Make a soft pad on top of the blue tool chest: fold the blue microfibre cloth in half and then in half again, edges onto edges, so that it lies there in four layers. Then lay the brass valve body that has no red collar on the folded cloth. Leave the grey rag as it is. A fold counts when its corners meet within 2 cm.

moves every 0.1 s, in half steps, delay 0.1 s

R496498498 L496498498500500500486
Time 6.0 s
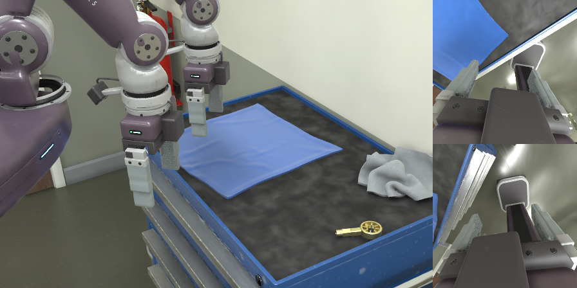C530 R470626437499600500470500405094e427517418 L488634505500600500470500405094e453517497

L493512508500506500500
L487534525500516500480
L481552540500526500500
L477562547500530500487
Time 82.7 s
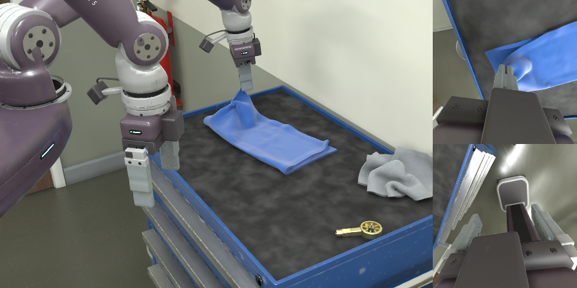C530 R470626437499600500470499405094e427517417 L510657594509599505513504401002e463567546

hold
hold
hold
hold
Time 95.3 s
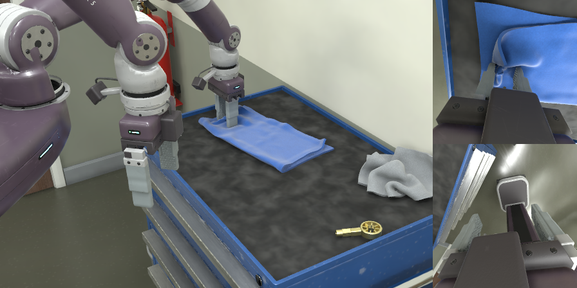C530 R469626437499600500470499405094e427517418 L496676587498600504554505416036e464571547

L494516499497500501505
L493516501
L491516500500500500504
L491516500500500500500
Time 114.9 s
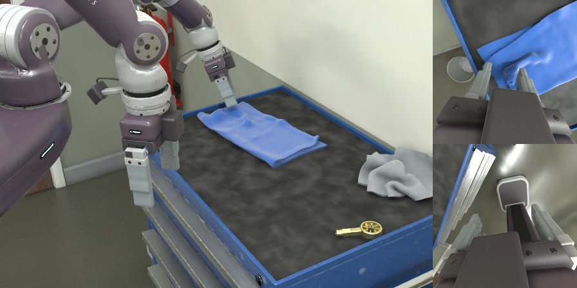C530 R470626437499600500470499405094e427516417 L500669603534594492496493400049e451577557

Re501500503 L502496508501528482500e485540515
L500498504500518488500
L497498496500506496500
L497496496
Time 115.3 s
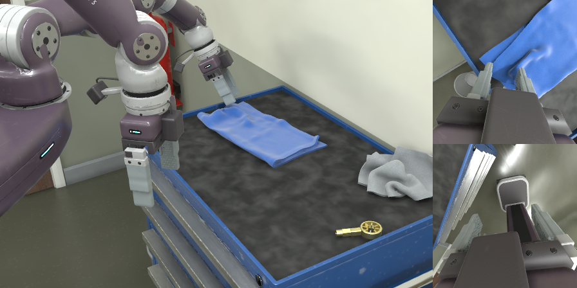C530 R470626437499600500470499405094e427516418 L501669605542590485476495403045e448584559

hold
hold
L499498502502488505496
L502500505501476510494
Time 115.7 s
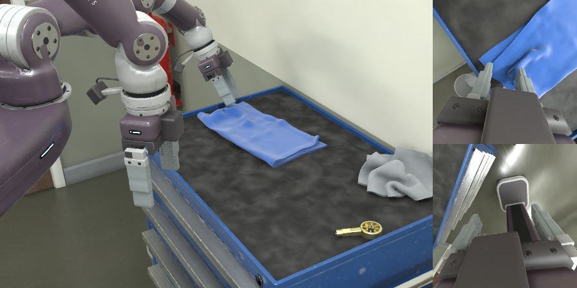C530 R470626437499600500470499405094e427516418 L501669604542589485476495403045e448583559

L503500506502470513500
L502500508502468513500
L501500507502468513500
L502500505501468514500
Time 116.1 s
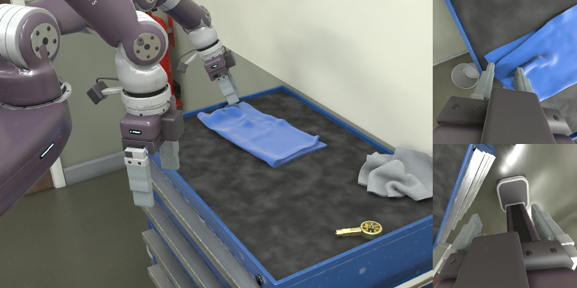C530 R470626437499600500470499405094e427516418 L502669606537593494497495400039e451580558

L502500508503468515500
L502500508503468515496
L501500507502468513500
L499500506502468513500
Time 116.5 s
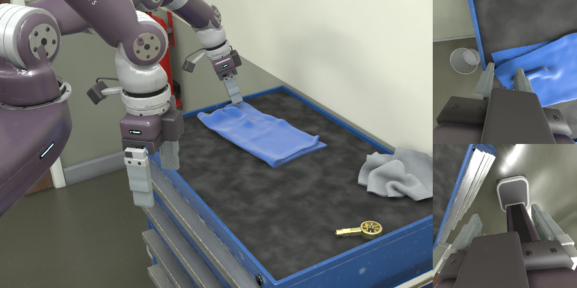C530 R470626437499600500470499405094e427516418 L503670608527596503521497402035e454580556

L500500504502470513500
L500498504502474513500
L499498502502484508500
L498498499501494503503
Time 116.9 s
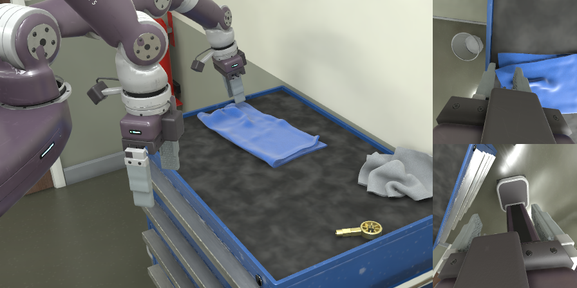C530 R470626437499600500470499405094e427516418 L503670610517598509542501409035e457583554

hold
L495496497501500498496
hold
hold
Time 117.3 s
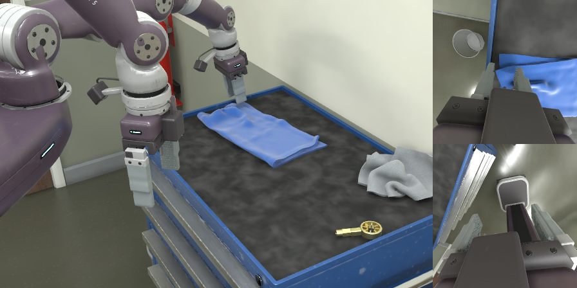C530 R470626437499600500470499405094e427516418 L503670610515598510545502410034e458584553

hold
L497500496500500500486
L496504495
L494508494
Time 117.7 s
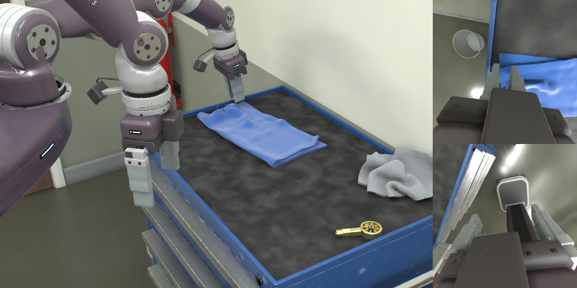C530 R470626437499600500470499405094e427516418 L503671610515598510545502411020e458583553

L494508494499502497500
L494508494
L493506496
L495508497
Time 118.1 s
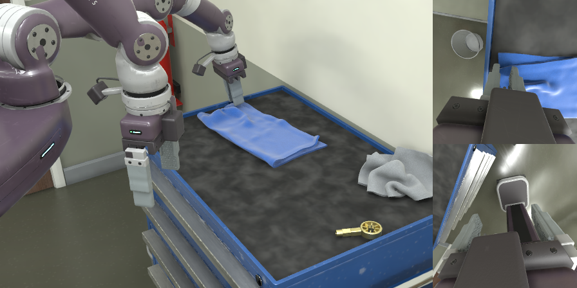C530 R470626437499600500470499405094e427516418 L503673610516598510544501410020e457584554

L497508496
L497508496
L496508498
L496510498
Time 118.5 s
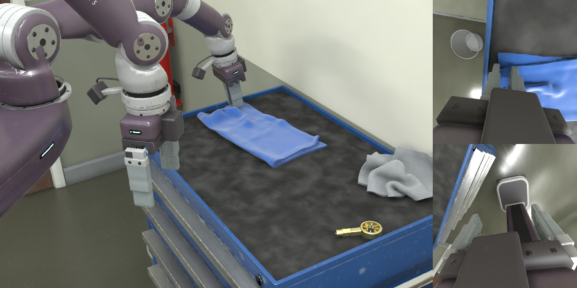C530 R470626437499600500470499405094e427516418 L502675609517598510544501410020e457586554

L496496498
hold
hold
hold
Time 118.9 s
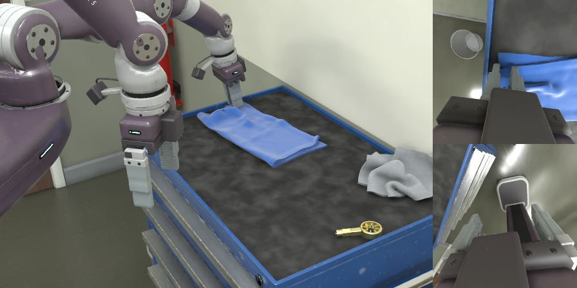C530 R470626437499600500470499405094e427516418 L502675609517598510544501410020e457587554

hold
L497498496
L497498496500500500493
L498498495
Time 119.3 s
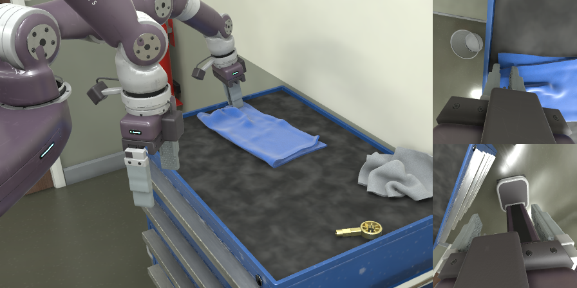C530 R470626437499600500470499405094e427516418 L502675610517598510544501410020e457587554

L499498493501500498491
L500498491
L500498491500500500497
L500498491
